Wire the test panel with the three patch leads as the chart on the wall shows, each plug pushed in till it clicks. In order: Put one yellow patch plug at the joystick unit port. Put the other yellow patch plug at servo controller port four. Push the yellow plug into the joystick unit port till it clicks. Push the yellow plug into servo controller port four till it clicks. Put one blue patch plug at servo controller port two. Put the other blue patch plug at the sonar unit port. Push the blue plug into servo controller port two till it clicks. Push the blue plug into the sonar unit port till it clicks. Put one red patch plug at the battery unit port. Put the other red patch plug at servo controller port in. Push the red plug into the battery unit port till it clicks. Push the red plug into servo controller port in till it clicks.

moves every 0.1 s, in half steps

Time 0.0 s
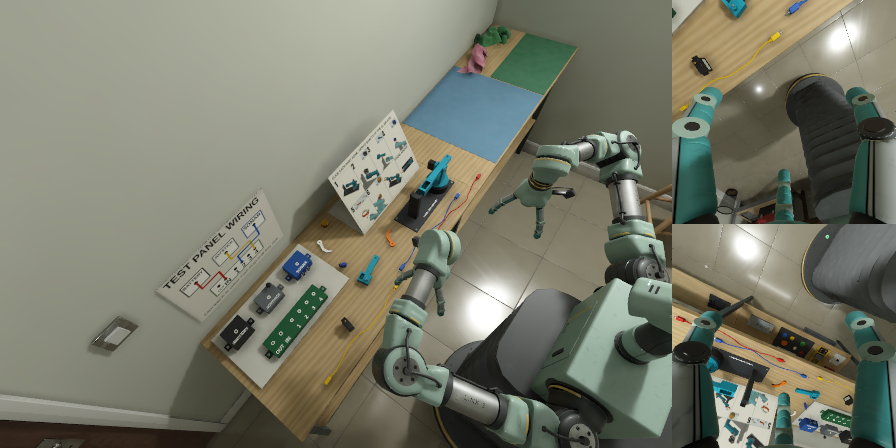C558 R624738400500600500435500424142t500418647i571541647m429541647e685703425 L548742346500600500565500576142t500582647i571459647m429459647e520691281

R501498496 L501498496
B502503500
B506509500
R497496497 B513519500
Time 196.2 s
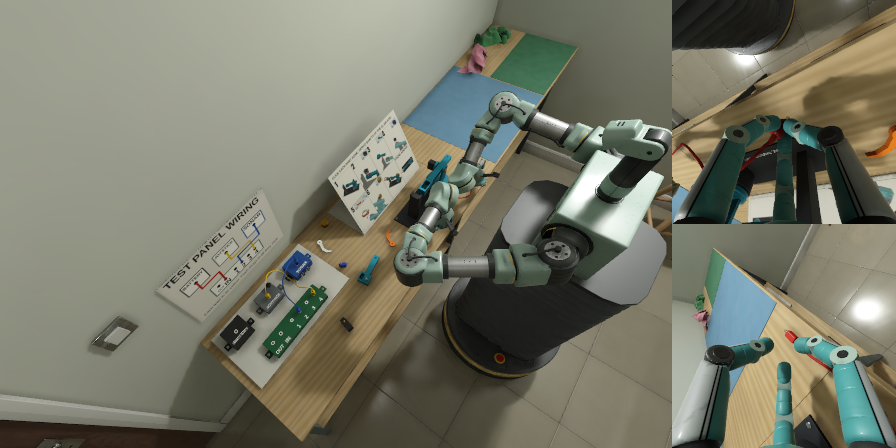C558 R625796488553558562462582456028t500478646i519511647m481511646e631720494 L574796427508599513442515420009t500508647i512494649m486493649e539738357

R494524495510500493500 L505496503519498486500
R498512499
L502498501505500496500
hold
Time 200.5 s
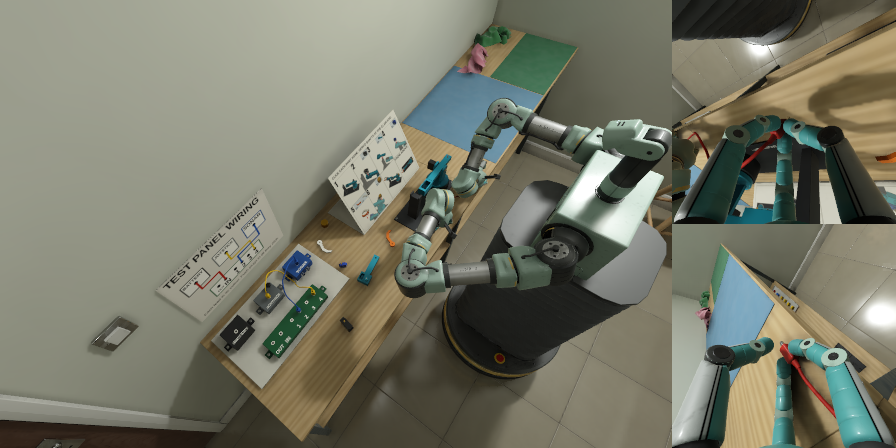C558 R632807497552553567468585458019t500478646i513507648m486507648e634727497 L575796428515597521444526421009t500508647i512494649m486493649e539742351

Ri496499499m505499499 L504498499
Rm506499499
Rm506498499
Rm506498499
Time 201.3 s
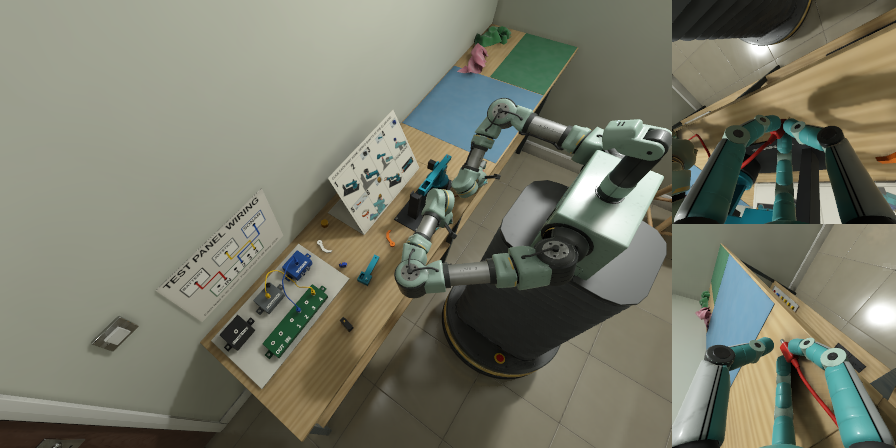C558 R632807497552553567468585458018t500478646i513507648m488506649e634727497 L575796428515597521444526421009t500508647i512494649m486493649e539742351

hold
hold
hold
Rt500503500
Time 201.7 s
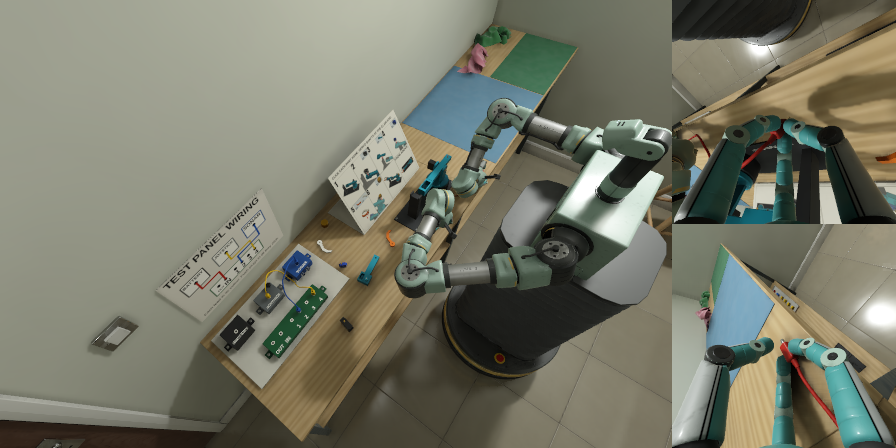C558 R632807497552553567468585458018t500478646i513507648m488506649e634727497 L575796428515597521444526421009t500508647i512494649m486493649e539742351

Rt500511501
Rt500511501
Rt500510500
hold
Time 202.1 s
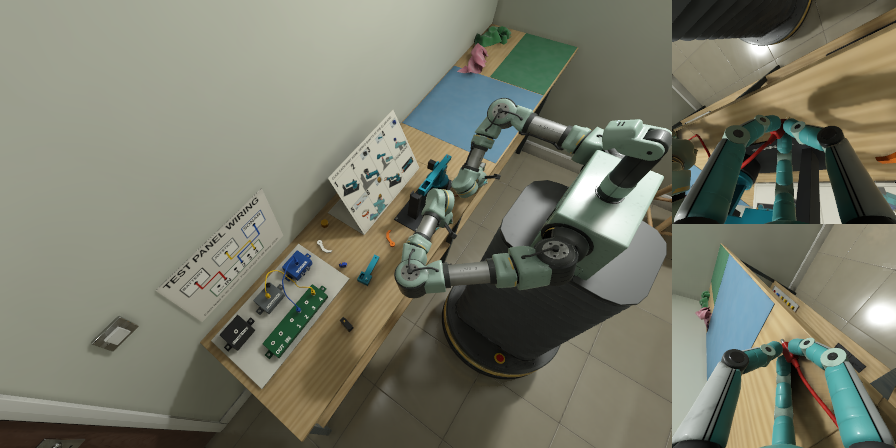C558 R632807497552553567468585458009t500490647i513507648m488506649e634727497 L575796428515597521444526421009t500508647i512494649m486493649e539742351

hold
hold
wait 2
R501488498 L502494499
R499478496499500502500 L502488499502498499500
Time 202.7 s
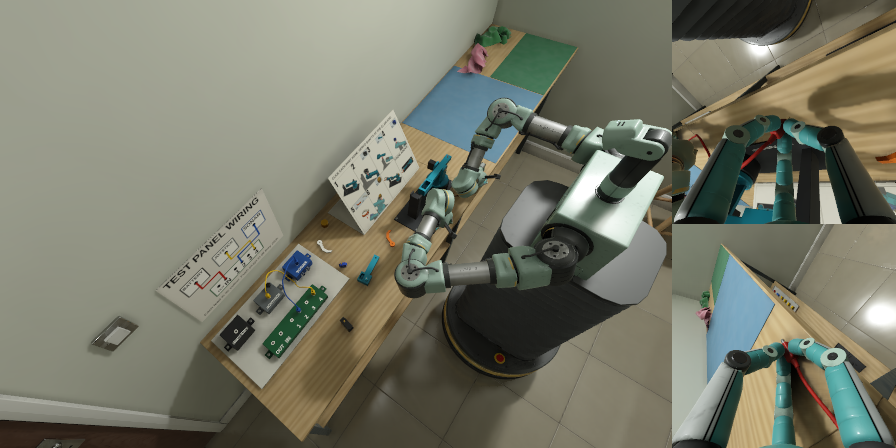C558 R632806497552553567468585458008t500492647i513507648m488506649e634727497 L575795428515597521444526421009t500508647i512494649m486493649e539742351

R498466492492500507500 L502480499504498499500
R497460490483502513500 L504476499505496496500
R496456487476502518500 L504472501505496496500
R496456487473504521500 L504472501505494496500
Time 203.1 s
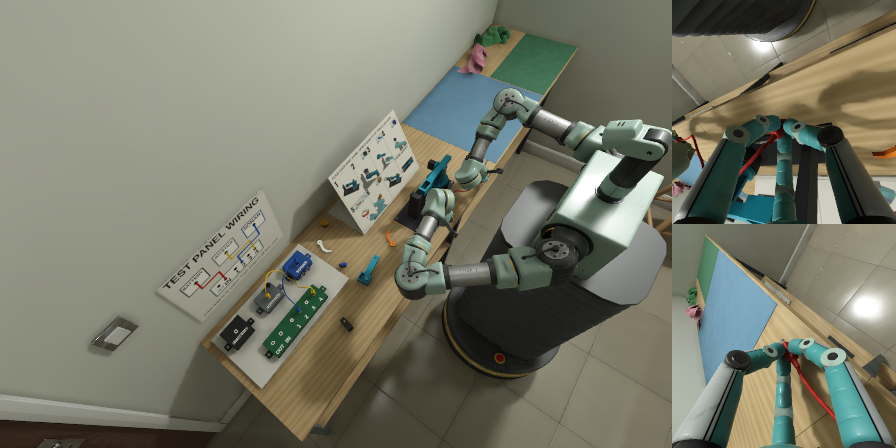C558 R630799495547564561461577450008t500492647i513507648m488506649e638721501 L575791428516596524446529421009t500508647i512494649m486493649e539741349

R496456487473504523500 L504472501
R498456486472504523500 L504472501503496497500
R496456487472504523500 L502470501505496496500
R496458487472504523500 L504472499505494496500
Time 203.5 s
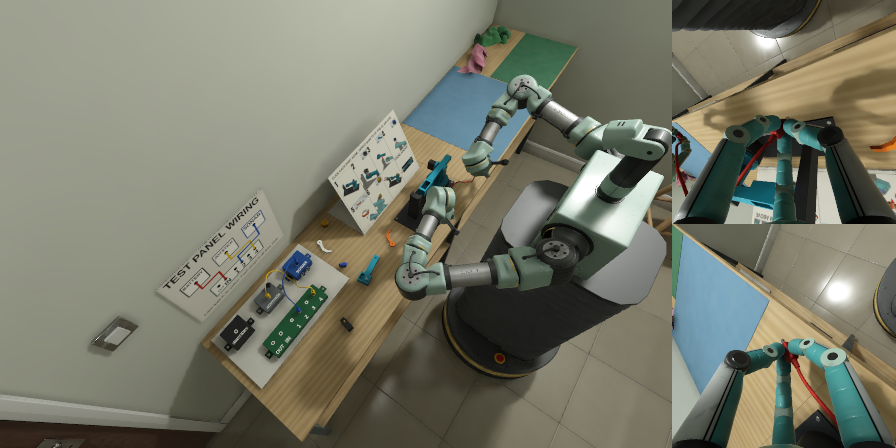C558 R629792492538579547449561439008t500492647i513507648m488506649e649716509 L575787428517595527449532420009t500508647i512494649m486493649e539739348

R494458487473504523500 L504472499506494498500
R494458487474504525500 L504472499506494498500
R494458487474504525500 L502470499505496496500
R496458487472504525500 L502470499505496496500
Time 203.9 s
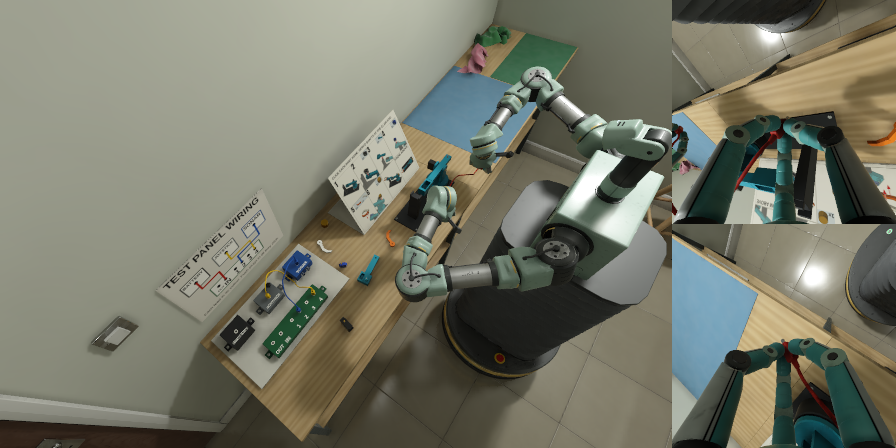C558 R627785489526591532440542432008t500492647i513507648m488506649e660714516 L576782428518593531452536420009t500508647i512494649m486493649e539738346

R494458487472506523500 L502470499505496496500
R494460487473506523500 L502472499506494498500
R494460487473504523500 L502472499506494498500
R496462487474504525500 L504472499506494498500
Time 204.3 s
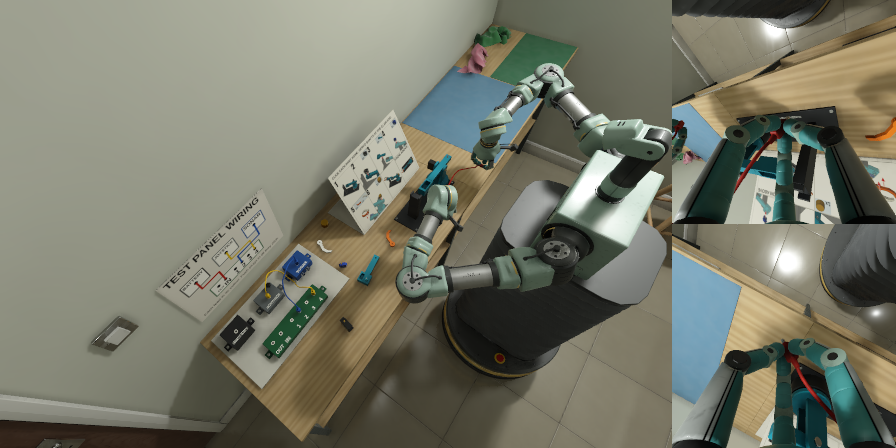C558 R625779486513598515433520428008t500492647i513507648m488506649e671715520 L576777428518592535456539419009t500508647i512494649m486493649e539737344

R495464489474506525500 L504470499505494496500
R495466491475506527500 L504470499505496496500
R496468493475506527500 L504470501505496496500
R498468492475506527500 L502470501506496498500
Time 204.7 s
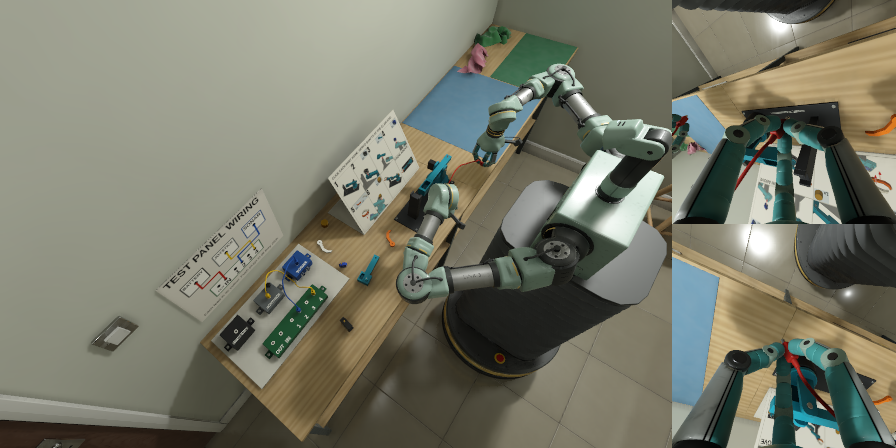C558 R624773485500600501430501429008t500492647i513507648m488506649e682718523 L576773428519591538459542419009t500508647i512494649m486493649e539736343

R498470492475508527500 L502472499506494498500
R499470490477508526500 L502472499506494498500
R497470490477506526500 L502472499505494496500
R497470489477506526500 L502470499505494496500
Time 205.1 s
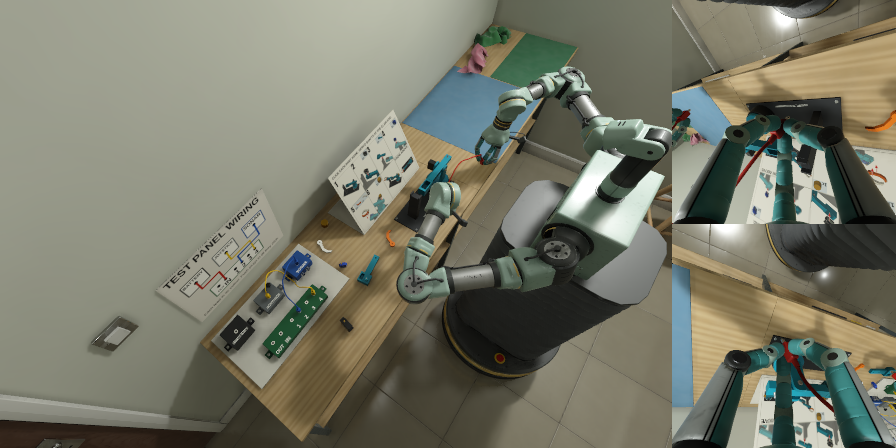C558 R623768483481597485428476434008t500492647i513507648m488506649e693723525 L576767429519589542463546419009t500508647i512494649m486493649e538735342

R495470491475506527500 L502470499505494496500
R496470493475506527500 L504472499506496498500
R496474495480506523500 L504476501506496498500
R499482496484504517500 L504480501
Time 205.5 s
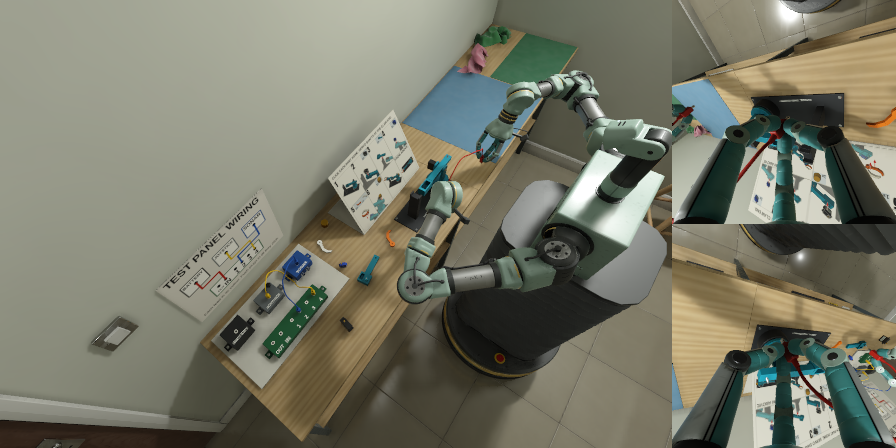C558 R621763481466590473431457442008t500492647i513507648m488506649e702728525 L576763429519587546466549420009t500508647i512494649m486493649e538734341

R501490496 L502488499
hold
hold
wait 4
R501498496
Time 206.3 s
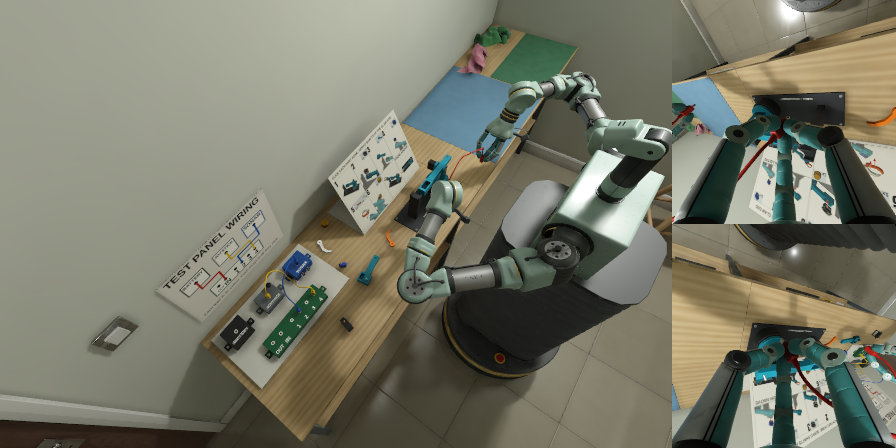C558 R621762481464588470432453443008t500492647i513507648m488506649e705729524 L576762429519587546466550420009t500508647i512494649m486493649e538733341

hold
hold
hold
hold
B500503500
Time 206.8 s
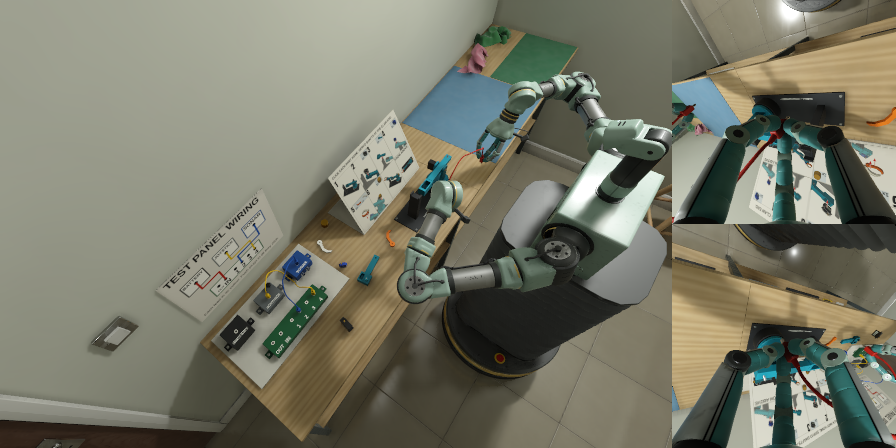C558 R621762481464588470432453443008t500492647i513507648m488506649e705729524 L576762429519587546466550420009t500508647i512494649m486493649e538733341

B500508500
B501513500
R498496494500500500500 B501519500
B501525500
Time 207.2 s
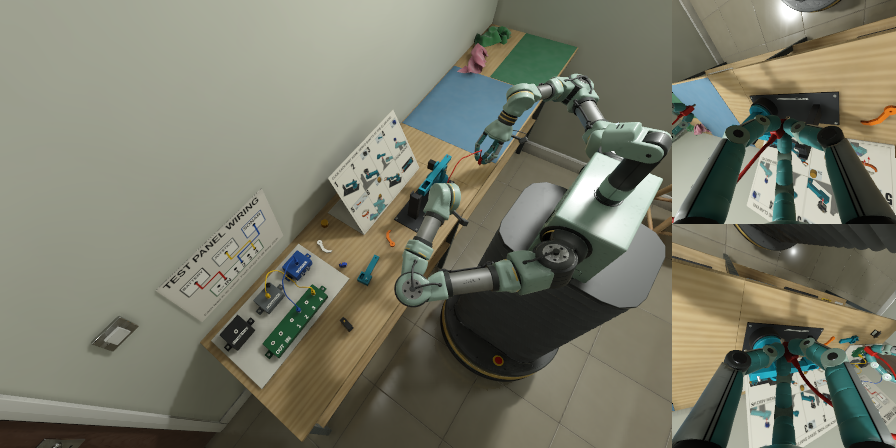C558 R618762478464588470432453443008t500492647i513507648m488506649e701729521 L573762426518587546466549420009t500508647i512494649m486493649e535733338

B501531500
B501536501
B502541501
B502546500
